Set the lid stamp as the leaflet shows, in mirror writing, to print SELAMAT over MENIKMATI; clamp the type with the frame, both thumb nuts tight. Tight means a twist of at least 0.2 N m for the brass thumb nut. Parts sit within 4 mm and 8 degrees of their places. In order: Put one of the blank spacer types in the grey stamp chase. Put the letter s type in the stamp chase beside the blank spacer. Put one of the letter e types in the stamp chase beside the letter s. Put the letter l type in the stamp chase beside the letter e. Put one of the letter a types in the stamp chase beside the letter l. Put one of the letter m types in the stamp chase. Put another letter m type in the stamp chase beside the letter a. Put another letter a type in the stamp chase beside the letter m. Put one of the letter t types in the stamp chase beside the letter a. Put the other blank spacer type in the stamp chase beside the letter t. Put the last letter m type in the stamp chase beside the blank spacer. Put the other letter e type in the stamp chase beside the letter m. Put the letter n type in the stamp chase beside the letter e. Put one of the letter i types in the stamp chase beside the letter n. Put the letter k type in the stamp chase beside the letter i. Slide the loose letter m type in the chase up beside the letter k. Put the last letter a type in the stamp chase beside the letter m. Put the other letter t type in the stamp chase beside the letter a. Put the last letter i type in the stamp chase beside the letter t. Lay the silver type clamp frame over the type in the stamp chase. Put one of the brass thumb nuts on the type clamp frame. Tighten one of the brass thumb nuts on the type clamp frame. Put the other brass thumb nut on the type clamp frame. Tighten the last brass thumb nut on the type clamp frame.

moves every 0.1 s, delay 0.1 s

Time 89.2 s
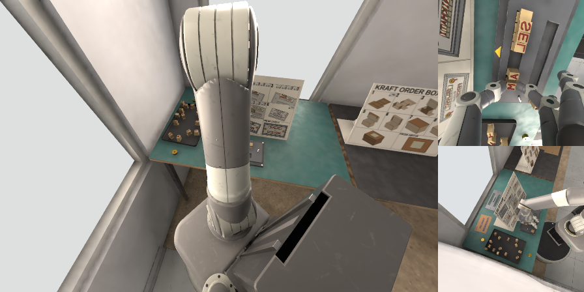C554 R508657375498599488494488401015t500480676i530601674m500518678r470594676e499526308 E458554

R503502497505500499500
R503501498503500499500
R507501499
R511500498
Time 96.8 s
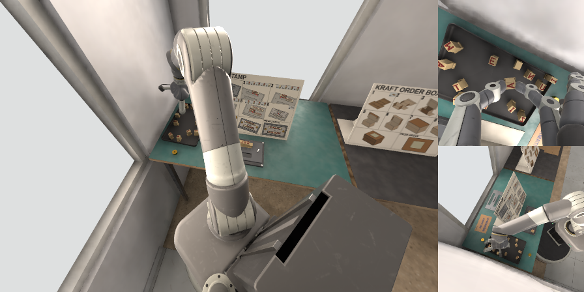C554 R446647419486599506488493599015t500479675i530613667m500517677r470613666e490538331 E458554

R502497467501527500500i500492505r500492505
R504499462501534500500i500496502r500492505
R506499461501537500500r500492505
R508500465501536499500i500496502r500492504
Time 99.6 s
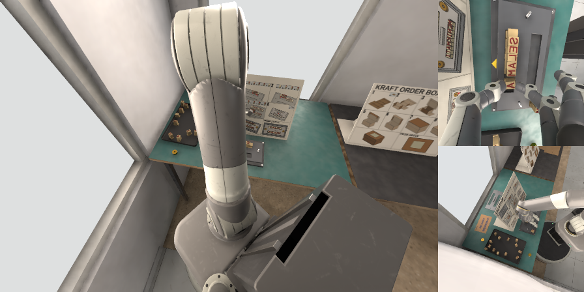C554 R512654374510597480482482403015t500479675i530595676m500517677r470594676e495527310 E458554

hold
hold
R499500500500504498500
R499501500500508497500
R499502500500509497500e485503503
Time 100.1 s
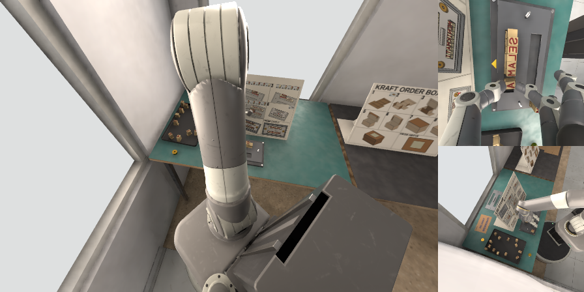C554 R512654374511597479478482404015t500479675i530595676m500517677r470594676e495527311 E458554

R499501500500507498500e478504503
R498501500500504499500
R500503500e491502502
R502504501
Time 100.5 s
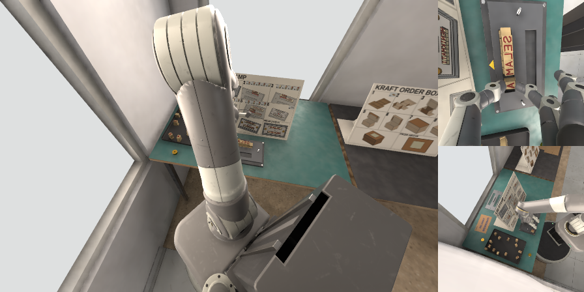C554 R511655374511597478469483407015t500479675i530595676m500517677r470594676e488529312 E458554

R501504500502499500500t500510497m500487496
R502503499504500499500e497498492
R502502497506500499500e493498488
R501503496507500499500e490497486
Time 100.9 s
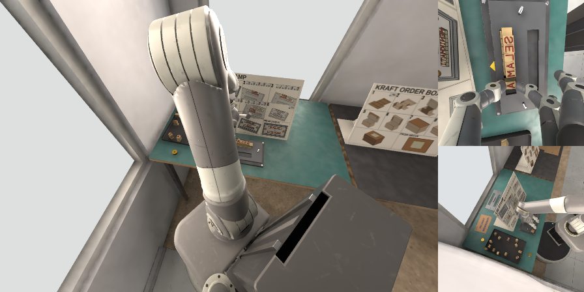C554 R512657374512598482469487406015t500480675i530595676m500518678r470594676e486528309 E458554

R503503496506500499500e491498487
R504501498504500499500e495499491
R503501499502500499500e498499496
hold
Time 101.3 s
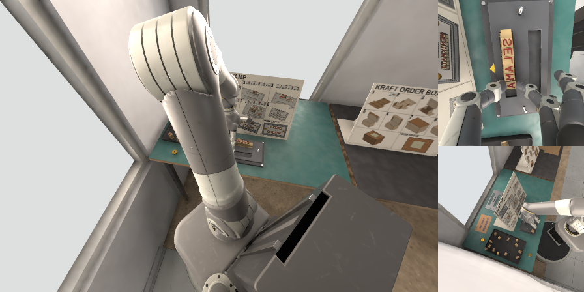C554 R513657373513599490469495405015t500480675i530595676m500518678r470594676e484527305 E458554

hold
R500500500
hold
Rt500505498m500491497
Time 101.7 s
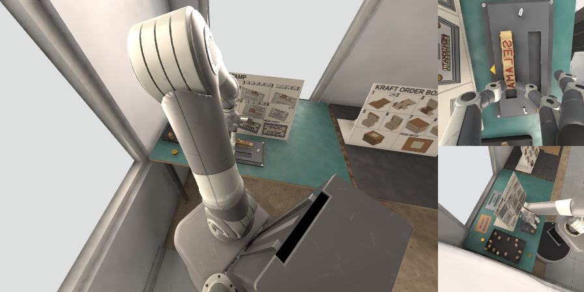C554 R514658373513599490469495405015t500480675i530595676m500518678r470594676e484527305 E458554

R500501500t500501500m500498500
Rt500499500m500501500e494502501
Rt500498500m500503500
R500500500t500496500m500504500e493502499
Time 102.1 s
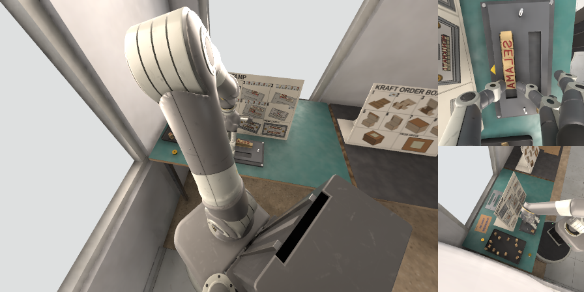C554 R514658373513599490469495405019t500478676i530595676m500520679r470594676e482528306 E458554

R501499500t500495500i500505498m500505500r500506498e492502499
R500495500i500515492r500518491e493501497
R499488500i500517491r500518490e495499492
R498482500i500516490r500516490e495498489
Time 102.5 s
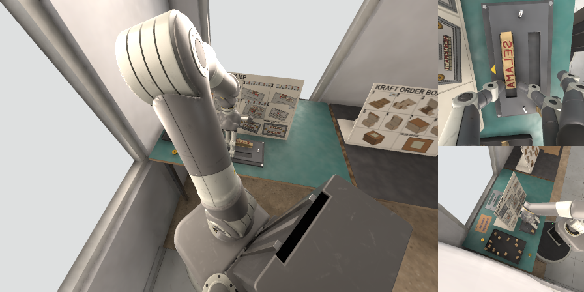C554 R514655373513599490469495405027t500474676i530607670m500525679r470608669e479528304 E458554

R494480500i500514490r500515489e493498487
R485484501500497500500i500512491e487501487
R471492502500491500500i500509493r500508494e475506488
R458498503500481501500i500505496e466510487
